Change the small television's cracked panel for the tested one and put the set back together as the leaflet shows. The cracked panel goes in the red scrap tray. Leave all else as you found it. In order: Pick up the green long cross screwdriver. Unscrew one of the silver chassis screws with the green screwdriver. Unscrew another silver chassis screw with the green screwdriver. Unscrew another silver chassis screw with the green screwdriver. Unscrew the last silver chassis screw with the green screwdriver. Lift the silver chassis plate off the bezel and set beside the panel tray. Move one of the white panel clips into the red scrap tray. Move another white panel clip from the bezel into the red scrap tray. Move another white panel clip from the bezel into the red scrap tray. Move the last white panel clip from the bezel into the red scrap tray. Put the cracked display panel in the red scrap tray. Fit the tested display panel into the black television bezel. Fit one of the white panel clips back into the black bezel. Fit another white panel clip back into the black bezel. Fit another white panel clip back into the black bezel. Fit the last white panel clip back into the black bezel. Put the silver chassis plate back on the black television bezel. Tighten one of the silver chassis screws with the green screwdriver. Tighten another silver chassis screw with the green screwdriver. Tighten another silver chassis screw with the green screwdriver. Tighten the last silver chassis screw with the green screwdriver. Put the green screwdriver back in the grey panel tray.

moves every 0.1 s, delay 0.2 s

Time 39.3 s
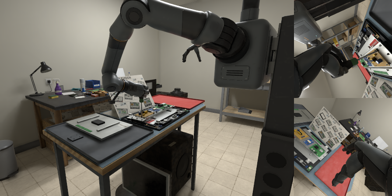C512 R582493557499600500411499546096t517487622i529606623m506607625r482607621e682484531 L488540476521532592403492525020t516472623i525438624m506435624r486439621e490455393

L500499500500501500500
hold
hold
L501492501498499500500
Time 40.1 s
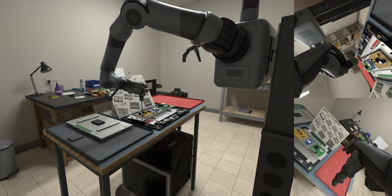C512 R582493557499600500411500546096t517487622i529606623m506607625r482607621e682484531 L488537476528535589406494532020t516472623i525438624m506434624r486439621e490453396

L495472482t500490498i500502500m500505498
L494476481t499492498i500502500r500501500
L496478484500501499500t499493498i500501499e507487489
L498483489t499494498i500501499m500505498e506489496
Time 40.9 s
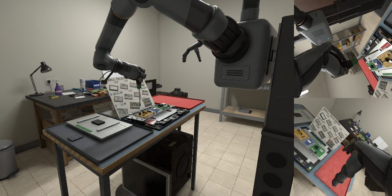C512 R582493557499600500411499546096t517487622i529606623m506607625r482607621e682484531 L485517466528539588406495532022t517474623i525437624m506434624r486439621e497441384

hold
Lt499495499
Rt517509502i501507497m500503500r500501500
Rt548538497i502518491m500516497r499508497
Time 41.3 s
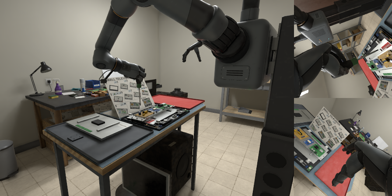C512 R582493557499600500411499546096t517487622i529606623m506607625r482607621e682484531 L485517465528539588406495533022t517474623i525436624m506434624r486439621e497441383

Rt560569480i503530480m500532489r498520491
Rt541589460i503529477m500533485r497525486
Rt499584454i502519483m500529481r497527481
Rt479555468i501507493
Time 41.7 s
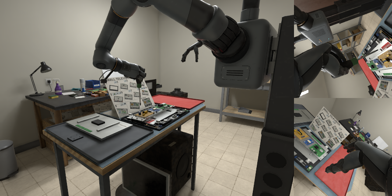C512 R583493557499600500411499546088t562518620i531622615m506623622r481615618e682484531 L485517466528539588406495533022t517474623i525436624m506434624r486439621e497441384

Rt483522488i500503497m500506494r499506495
Rt492505498i499493505m500497502r500499501
Rt500499501i497472513m500479512r501488509
Rt502497503i495451510m500455514r503468513
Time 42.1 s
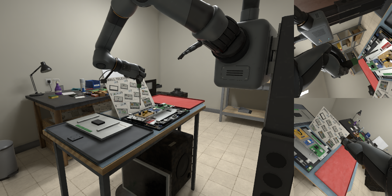C512 R582493557499600500411499546029t564600575i533641599m506651604r479641601e682484531 L485517466528539588406495533022t517474623i525436624m506434624r486439621e497441384

Rt504496503i496454501m500447504r505450506
Rt503496503i497467493m500456495r504453496
Rr502472493
hold
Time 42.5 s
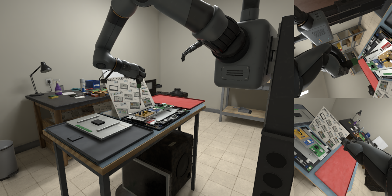C512 R582493557499600500411499546000t565597578i528595611m506608618r482609614e682484531 L485517466528539588406495533022t517474623i525436624m506434624r486439621e497441384

Rm500497499r500496498
hold
R499501499498500501500 Lt499495499m500504499r500502499
R497504497495502502500
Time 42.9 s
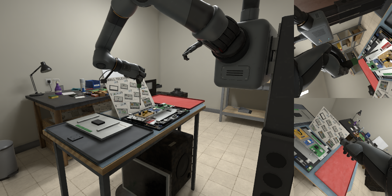C512 R582493557499600500411499546000t566595579i527581605m506585611r484580607e682484531 L485517466528539588406495533022t517474623i525436624m506434624r486439621e497441384

R493507494491504503500
R489511489487506505500
R486515485482508506500
R483517482476511507500e497511501
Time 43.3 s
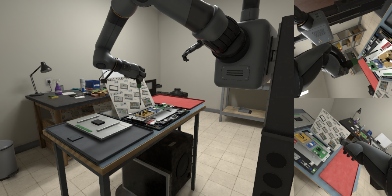C512 R580495555496599490413501550000t567595579i527581605m506585611r484579606e681485532 L485517466528539588406495533022t517474623i525436624m506434624r486439621e497441384

R480517479471514508500e496513501
R477518475467515507500e495517501
R475518472463517506500e493520501
R473517471459519504500e492521500
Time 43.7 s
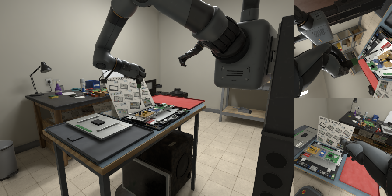C512 R572503545481587455423515562000t567595579i527581605m506585611r484579606e680489532 L485517466528539588406495533022t517474623i525436624m506434624r486439621e497441383

R472516470455520501500e490523500
R472514469452520498500e489523500
R472515470450520494500e489524499
R471514470448520490500e487523498
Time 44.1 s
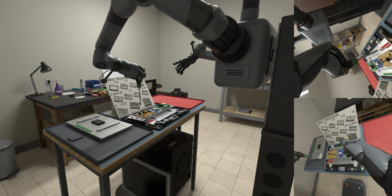C512 R559508531460545420440553560000t567595579i527581605m506585611r484579606e676498533 L485517466528539588406495533022t517474623i525436624m506434624r486439621e497440384

R472515471446519486500e487523497
R473517471446517483500e486523497
R475519471448515480500e486522496
R477521470449513476500e486520496
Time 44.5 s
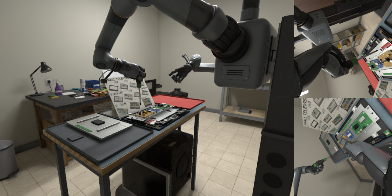C512 R545513517438488423466593512000t567595579i527581605m506585611r484579606e670509532 L485517466528539588406495533022t517474623i525436624m506434624r486439621e497440384

R479523469451510475500e485518496
R481524468454508474500
R484524468457506473500
R488523468461504474500
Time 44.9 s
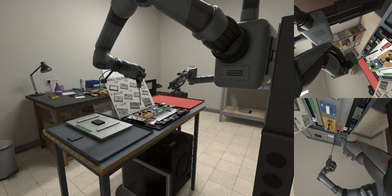C512 R534521505417466456496583444000t567595579i527581605m506585611r484579606e664518531 L485517466528539588406495533022t517474623i525436624m506434624r486439621e497441384

R491521468466502475500
R493519469470500477500
R495517472474500480500
R497514477479500483500e492505499
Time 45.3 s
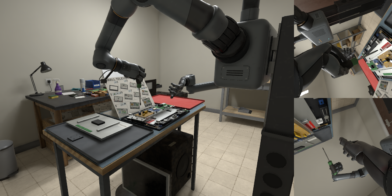C512 R528532492405482476516537408000t567595579i527581605m506585611r484579606e658525528 L485517466528539588406495533022t517474623i525436624m506434624r486439621e497441384

R498511481485499487500e494502500
R499507487490499491500
R500504493494500495500
R500502497498500498500 L500500500
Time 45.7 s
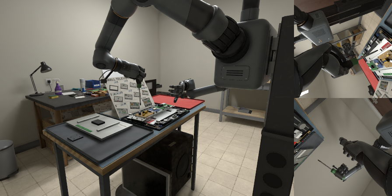C512 R527538482402498479521504402000t567595579i527581605m506585611r484579606e654528527 L485517465528539588406495533022t517474623i525436624m506434624r486439621e497441384

Lt498494499
hold
hold
Rt502498501i500501502
